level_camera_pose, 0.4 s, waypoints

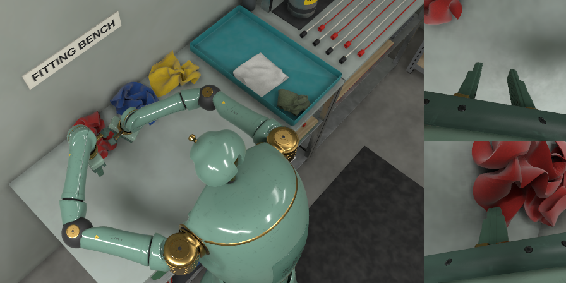R -378 1553 901, -48 86 16, -81 -51 29, 0. L -402 1427 700, 0 100 0, 65 0 -76, 42. Base. Camera 2330, 1 87 49, 100 -1 0
R405888475452586516419449529000 L400857425500600500565500424042 B500500500

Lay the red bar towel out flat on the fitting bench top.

R405888476451586515419449529002 L399857425 B501505497
